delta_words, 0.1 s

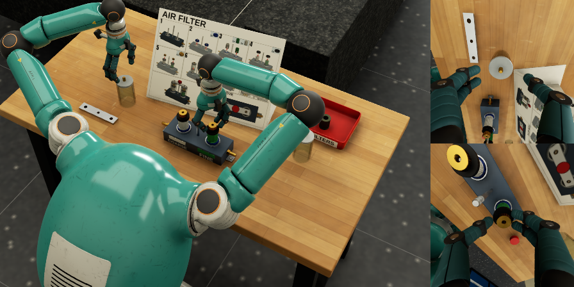R -9 1372 1215, 0 100 0, 86 0 50, 31, tips 0 -24 145, 12 23 146, -12 24 147. L -291 1350 1429, 1 100 0, 50 0 86, 74, tips 0 46 146, 12 -45 146, -12 -45 146. Base. Camera 2337, 0 77 64, 100 0 0

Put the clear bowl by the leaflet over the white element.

R right 1 near 1 ccw 30 open 2t500499501i500503501m500501500 L right 0 open 1t500500500i500499500m500500500 B500500500
